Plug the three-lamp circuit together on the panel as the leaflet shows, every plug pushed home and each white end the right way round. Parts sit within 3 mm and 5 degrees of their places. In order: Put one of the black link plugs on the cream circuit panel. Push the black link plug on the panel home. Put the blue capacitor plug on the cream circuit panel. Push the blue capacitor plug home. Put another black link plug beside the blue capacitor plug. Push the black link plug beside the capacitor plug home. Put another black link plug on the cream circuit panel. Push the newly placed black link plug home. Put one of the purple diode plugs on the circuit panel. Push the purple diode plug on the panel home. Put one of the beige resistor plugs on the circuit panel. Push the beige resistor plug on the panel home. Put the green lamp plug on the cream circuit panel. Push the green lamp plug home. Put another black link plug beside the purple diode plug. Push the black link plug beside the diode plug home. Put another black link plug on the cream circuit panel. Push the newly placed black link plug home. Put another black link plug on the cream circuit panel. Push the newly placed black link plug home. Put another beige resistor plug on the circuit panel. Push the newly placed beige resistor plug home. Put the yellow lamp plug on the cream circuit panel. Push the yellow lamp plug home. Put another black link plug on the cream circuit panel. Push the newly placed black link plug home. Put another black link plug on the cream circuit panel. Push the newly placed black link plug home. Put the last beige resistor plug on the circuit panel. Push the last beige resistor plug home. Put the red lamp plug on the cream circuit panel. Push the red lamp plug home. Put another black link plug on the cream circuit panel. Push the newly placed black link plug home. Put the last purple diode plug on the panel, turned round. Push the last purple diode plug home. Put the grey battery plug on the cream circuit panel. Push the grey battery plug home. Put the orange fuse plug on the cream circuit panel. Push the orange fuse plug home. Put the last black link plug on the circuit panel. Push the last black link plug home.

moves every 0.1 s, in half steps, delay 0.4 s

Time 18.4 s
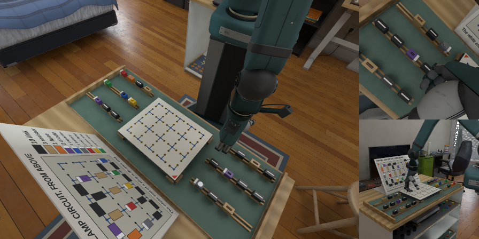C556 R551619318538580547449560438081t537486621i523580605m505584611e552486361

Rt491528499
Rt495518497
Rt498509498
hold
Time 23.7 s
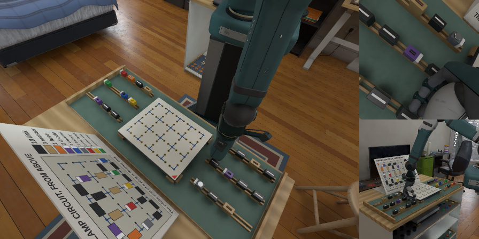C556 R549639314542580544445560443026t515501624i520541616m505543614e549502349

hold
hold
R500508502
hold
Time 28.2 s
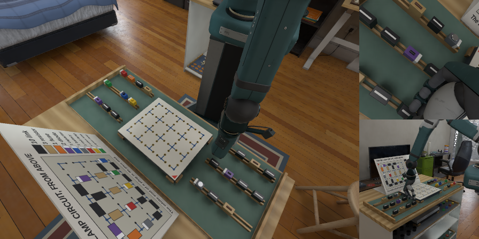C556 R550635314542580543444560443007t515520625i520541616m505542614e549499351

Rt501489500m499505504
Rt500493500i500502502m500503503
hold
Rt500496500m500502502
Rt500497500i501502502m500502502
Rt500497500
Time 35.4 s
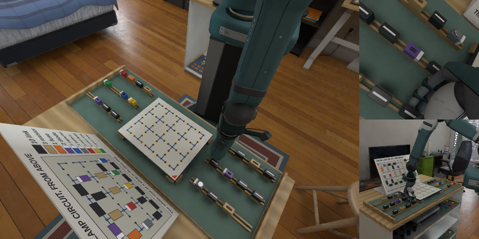C556 R550639314543580543444560444017t513519625i522550623m504553625e549501349

Rt499503500i499498499
Rt499506500i500498499
Rt499506500i500499499
Rt500504500i500499499
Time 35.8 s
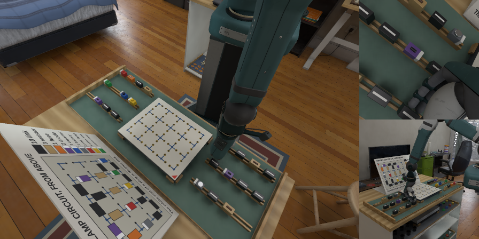C556 R550639314543580543444560444024t516512625i521549622m504553625e549501349

Ri500499499
Ri500499499
Ri500499499
hold
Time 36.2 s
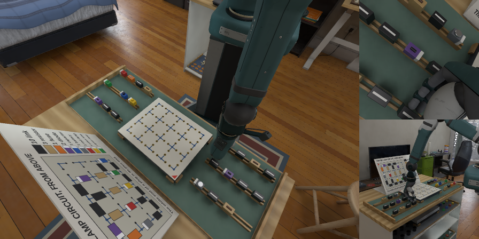C556 R550639314543580543444560444017t515518625i520546621m504553625e549501349

Rt500493500i500502501m500498498
Rt500489500
Rt500489499m500498498
Rt500492499m500498498
Rt500495500
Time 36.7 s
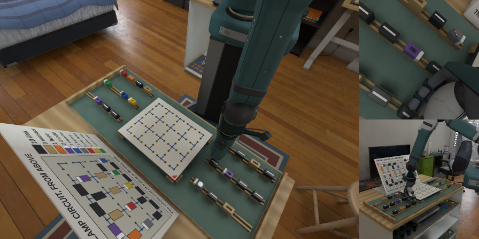C556 R550639314543580543444560444016t515518625i520545620m504553625e549501349

Rt500498500
Rt500499500
Rt500499500
hold
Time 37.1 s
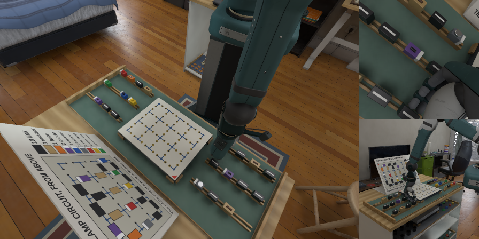C556 R550639314543580543444560444028t515506625i520547621m504550622e549501349

hold
Rt500501500
R500510500
R500514500
R500516500
R500518500500498500500
R500516500
R500514502
hold
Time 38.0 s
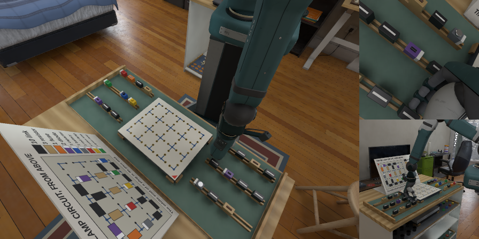C556 R550640314543580543444560444029t515505625i520547621m504550622e549502349

R500510500
hold
R500508500
hold
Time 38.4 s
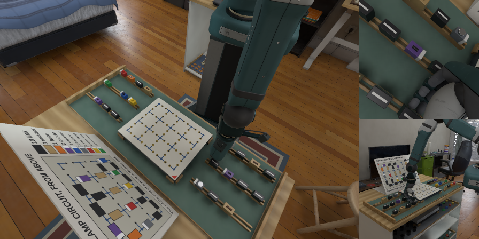C556 R550641315542580543444560443029t515505625i520547621m504550622e549503348

Rt500515500
Rt500520500
hold
Rt501517498
Rt501523496i500499501m501499500
Rt500523496m501498500
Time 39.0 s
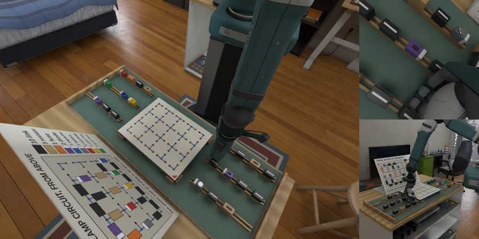C556 R550641315542580543444560443019t515514625i520547621m504550622e549503348

Ri500497500m501496499
Rt499521496i500495498m501495498
Rt498521496i500493496m500493496
hold
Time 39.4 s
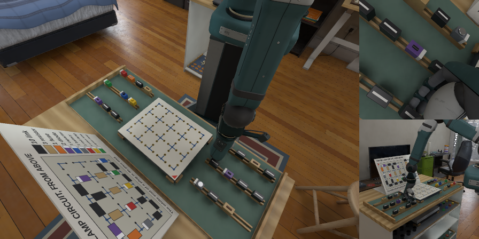C556 R550641315542580543444560443017t515518625i521549622m504552623e549503348

hold
Rt501521496i499497497m499495495
Ri498496497m499494494
Ri498495496m500492493
Ri499492495m502489492
Ri500490494m502487492
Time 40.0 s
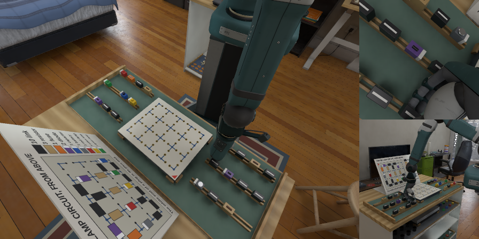C556 R550641315542580543444560443016t514518625i522548622m505551623e549503348

Ri500489493m503488493
hold
hold
Rt501523496i499499501m501500502
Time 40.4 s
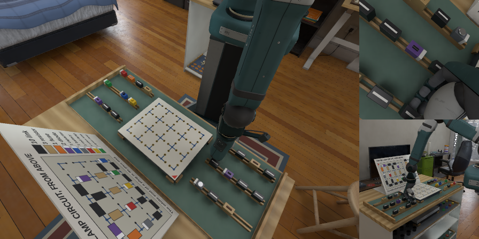C556 R550641315542580543444560443016t514517625i519547620m503550619e549503348

Ri499498501
Rt500523496i499497501m501500503
Rt499522496i499497500m501499502
Ri499496498m501497500
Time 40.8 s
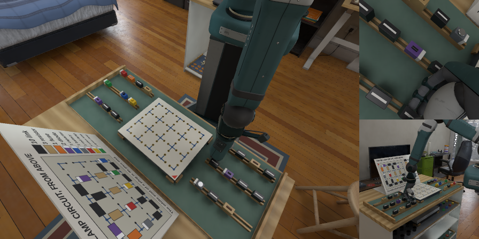C556 R549641314542580543444560443015t515516625i521545619m504548619e549503348

R500512504t499522496i499495496m500496498
R500510504
R500506502
R500502502t502521496i501498499m499497496
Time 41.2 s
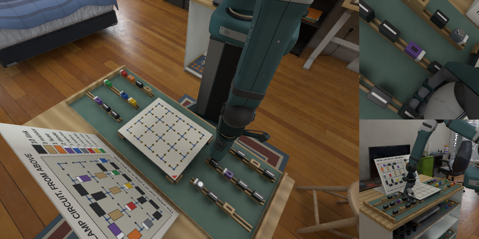C556 R549641314542580543444560443015t514518625i520546621m506550623e549503348

R500500502i501496498m499496495
Rt503519496i501493496m499493494
R498504500i500489493m501488492
Rt503517497i499486492m502486490
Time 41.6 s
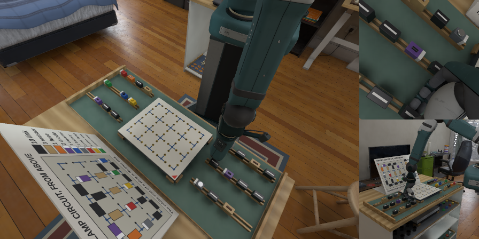C556 R550640314542580543444560443015t513519625i519548621m505551623e549502349

Ri500485491m503486491
hold
Rt499495500i499498499m501498501
Rt500478498i499497499m500499503
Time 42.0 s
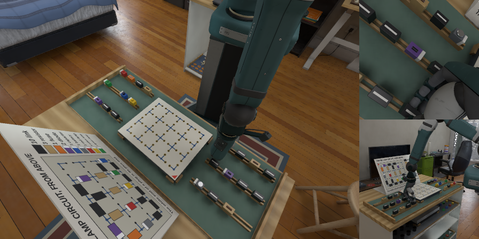C556 R550640314542580543444560443015t514521625i519548621m502552621e549502349

Rt501475498i499497500m500499503
Rt500479497i499499500m499501502
Rt499494499i500501500m500501499
Rt499504500
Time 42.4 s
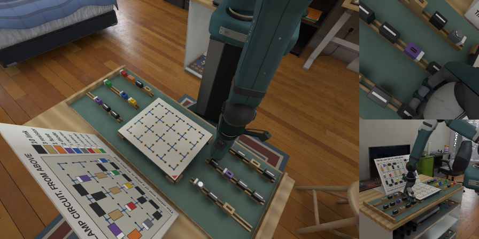C556 R549639314542580543444560443015t515516626i521545619m505547619e549502349

Rt499508501
Rt500507500
Rt500504500
hold
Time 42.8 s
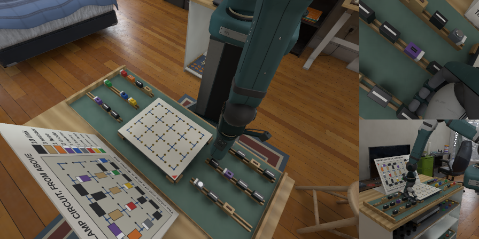C556 R550639314542580543444560443037t515494624i520544619m505548621e549502349

Rt500501500
hold
hold
R500506500
R500502500
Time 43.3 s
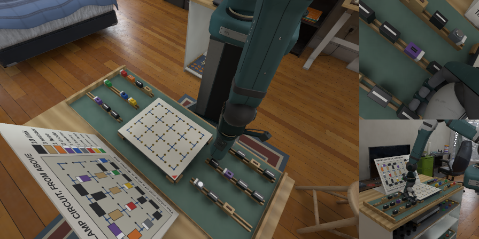C556 R550639314542580543444560443028t515503624i520545619m505548620e549502349

R500496500
R500492502
R500484500
R500476498
R500474498
R500474500
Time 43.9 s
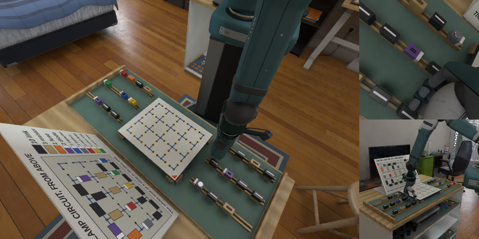C556 R550637315542580543444560443028t515503624i520545619m505548620e549500350

R500480500
R500488500
R500496500
R500502498
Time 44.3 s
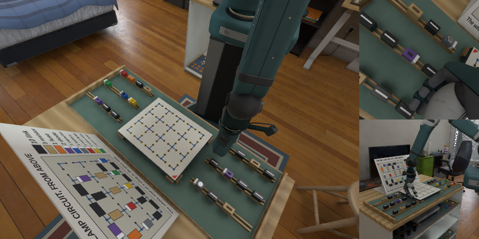C556 R550629314542580543444560443028t515503624i520545619m505548620e550495354

R500506500
hold
hold
Rt518510501i501510500m499512499
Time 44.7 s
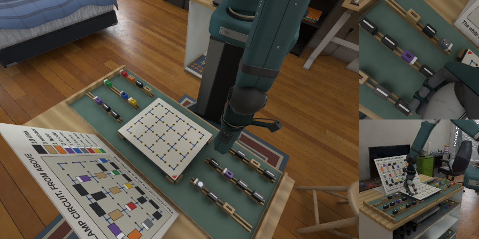C556 R550627314542580543444560443028t515503624i520545619m505548620e550493355

Rt545535493i502528492m500534492
Rt554561476i503532487
Rt532577458i502524489m501522493
Rt506562461i501511494
Rt492536474i500505497m500504499
Rt494513491
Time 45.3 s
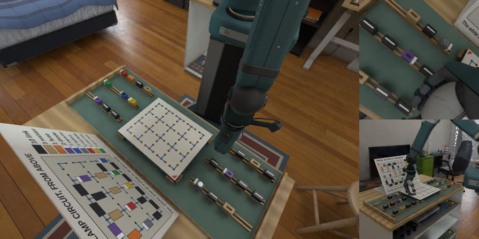C556 R550627314542580543444560443028t547522623i522562615m504569616e550493355

Rt496504499
Rt498501500i500501500
Rt498501500i500493496m500491495
Ri500494496m500493495
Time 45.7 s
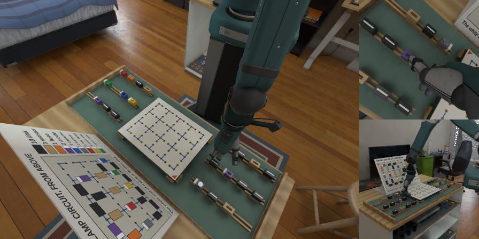C556 R550627314542580543444560443000t567594580i523579605m505584611e550493355

Rt498501500i500493496m500493495
Rt496502499i500494497m500493496
Rt496502499i500493496m500493496
Rt502499500i500498500m500498500
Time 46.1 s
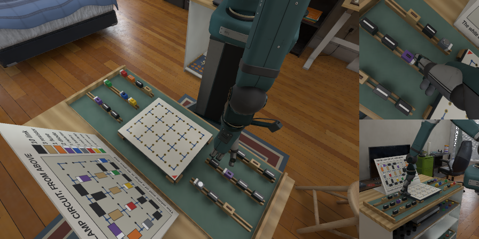C556 R550627314542580543444560443000t564596580i523576602m505579608e550493355

hold
hold
Rt504491505
Rt502492504
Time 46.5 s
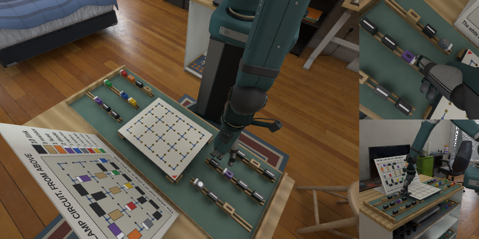C556 R550627314542580543444560443000t561597579i523568598m505571603e550493355

Rt509488505
Rt525473506
Rt524473505
Rt520469505
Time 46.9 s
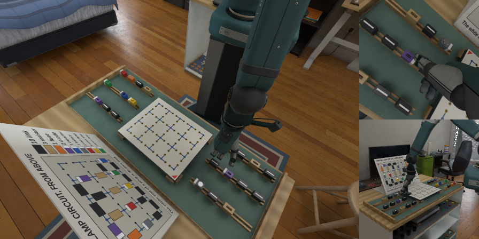C556 R550627314542580543444560443000t566590583i523569600m505573605e550493355

Rt510473505
Rt507473504
Rt502474506
Rt499475506
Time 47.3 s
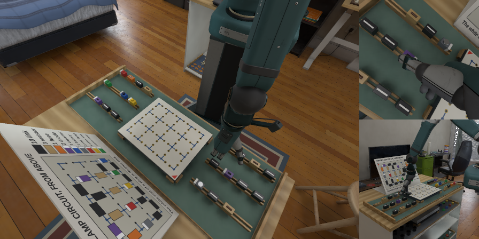C556 R550627314542580543444560443000t590562589i523569600m505573605e550493355

Rt498475504
Rt494478505
Rt499481499
Rt491477503
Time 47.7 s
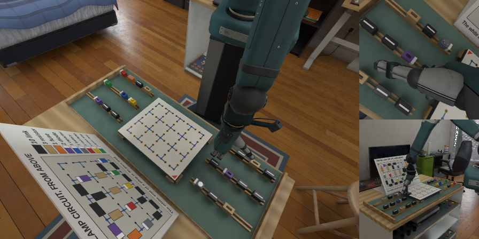C556 R550627314542580543444560443023t596533596i523569600m505573605e550493355

Rt491482503
Rt489487505
Rt487493507
Rt486496508
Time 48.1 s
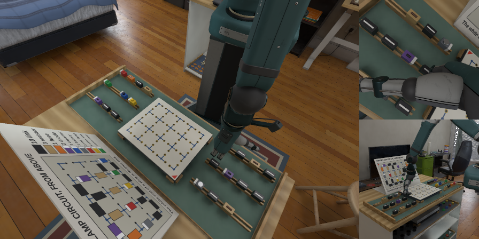C556 R550627314542580543444560443053t591503600i523569600m505573605e550493355

Rt485497508
Rt485498507
Rt485498506
Rt485499506
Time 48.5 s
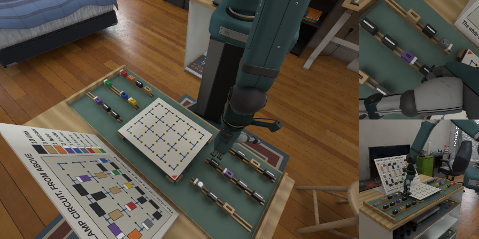C556 R550627314542580543444560443067t575489608i523569600m505573605e550493355

Rt484499505
Rt484499504
Rt486500503
Rt497509502
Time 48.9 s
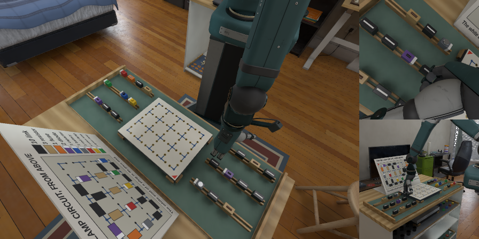C556 R550627314542580543444560443069t556487617i523569600m505573605e550493355

Rt486519504
Rt485533505
Rt485532503
Rt487529499
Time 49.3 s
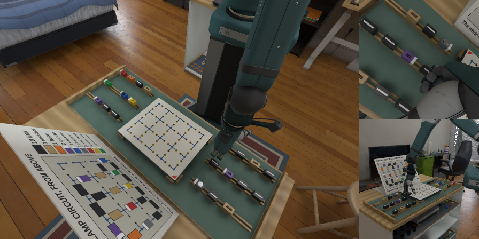C556 R550627314542580543444560443068t539488622i523569600m505573605e550493355

Rt490518498
hold
hold
hold
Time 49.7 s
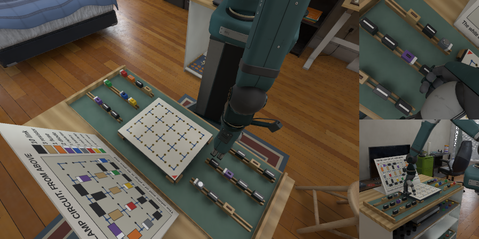C556 R550627314542580543444560443032t522524626i523569600m505573605e550493355

hold
hold
R500508502500498500500
R505506507500494500500
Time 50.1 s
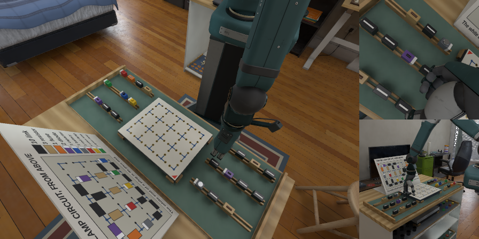C556 R550627314542580543444560443022t515534624i523569600m505573605e550493355

R509506511500492500500
R512510515500490500500
R512512515500488500500
R512516515500490500500
R512520513500492500500
R509524509500494500500
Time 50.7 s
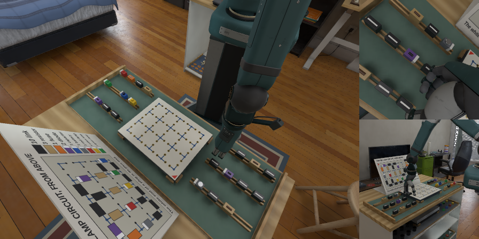C556 R551627316540580545447560441022t515534624i523569600m505573605e551492356

R505528505
R502532502
R502534500
R502536500
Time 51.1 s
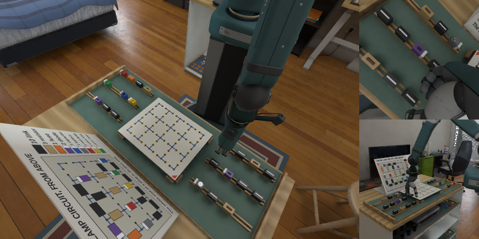C556 R554629319537580548451560437022t515534624i523569600m505573605e552493355

R500534500
R500528500
R500524500
R500520500
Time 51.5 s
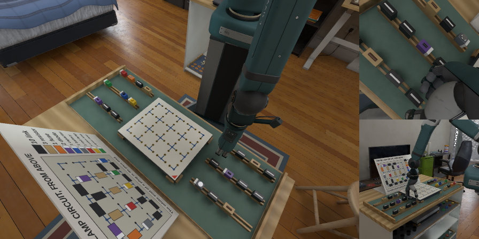C556 R554634320537580548452561437022t515534624i523570600m505573605e552497352

R500516500
R500512502
R502510504
hold
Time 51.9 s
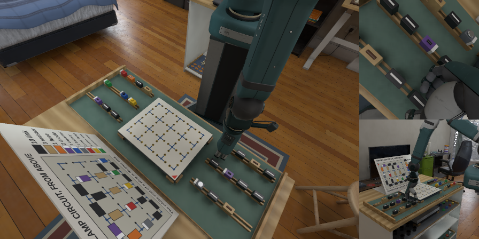C556 R554639320537580548452561437022t515534624i523570600m505573605e552500350

hold
hold
Rt501512497
Rt502513496
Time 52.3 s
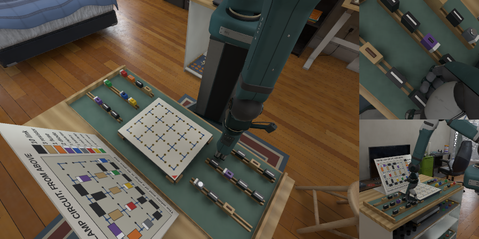C556 R554640320537580548452560437022t515534624i523570600m505573605e552500349

Rt502513496
Rt502512495
Rt502512495
hold
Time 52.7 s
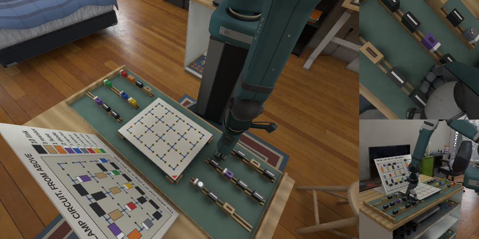C556 R554640320537580548452560437014t516542622i523570600m505573605e552500349

Rm500499500
hold
hold
hold
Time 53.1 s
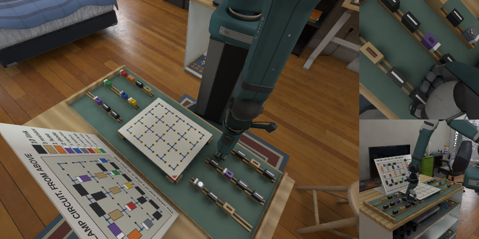C556 R554639320537580548452560437011t517546621i523571600m505573605e552500350

R500508500
R500504500
R500498500
R500492502
R500488502
R498486502
R498488502
R500492500
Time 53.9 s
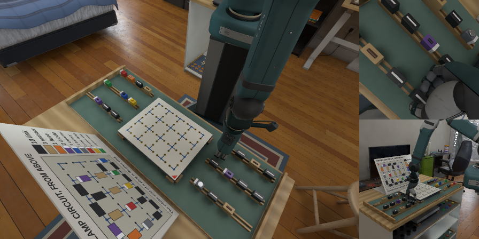C556 R554637320537580548452560437011t517547621i523571600m505574605e552498351

R500494498
R500500500
hold
R500508500
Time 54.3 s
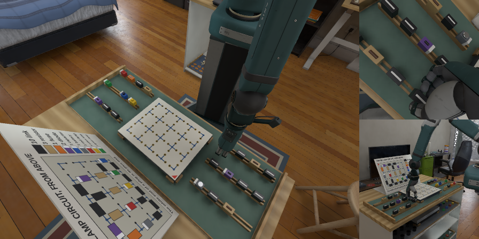C556 R554633320537580548452560437011t517547621i523571600m505574605e552495353

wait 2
R500502502
R498496502
R491490507
R483486510
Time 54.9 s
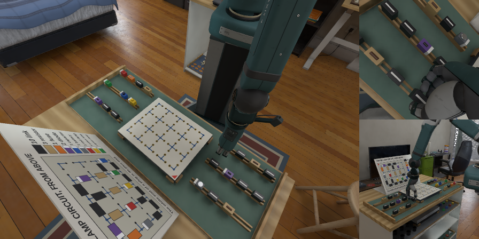C556 R554632320537580548452560437011t517547621i523571600m505574605e553494353

R476490517
R467496522
R457502530
R452506534
